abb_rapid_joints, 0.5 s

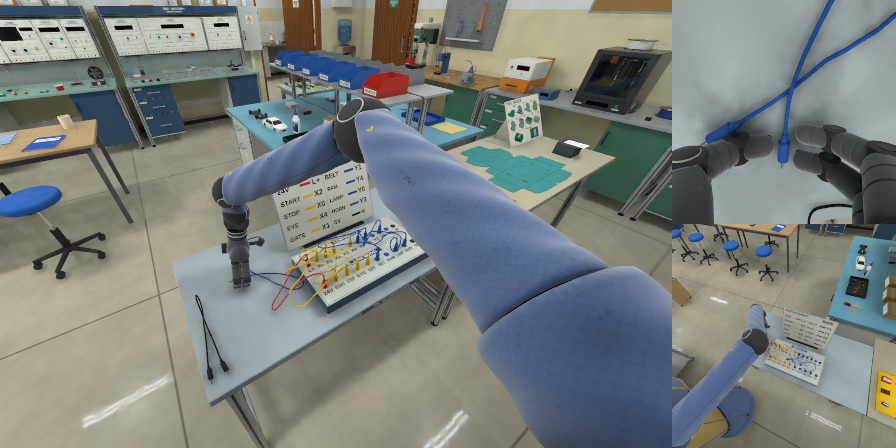R joints 96 -1 -127 70 -49 27 -23, 832 165 5, -13 16 -98, -98 -19 10, 20, tips 0 -22 158, 15 21 160, -15 21 160. Torso joints 722. Base. Head -13 38. Camera 143 -21 750, 76 -18 -62, -22 -97 0
MoveAbsJ [96.4,-1.3,-127.0,69.8,-49.0,27.5,-23.2], vmax, fine, tool0;
g_MoveTo 20.3;
Set_thumb [0.0,-21.9,158.3];
Set_index [15.2,21.0,160.0];
Set_middle [-15.2,20.8,159.8];
Set_torso [722.0];
Set_base [0.0,0.0,0.0];
Set_head [-12.9,38.1];

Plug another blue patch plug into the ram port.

g_MoveTo 8.2;
Set_thumb [0.0,-16.3,158.3];
Set_index [15.2,12.9,159.9];
Set_middle [-15.2,12.7,159.9];
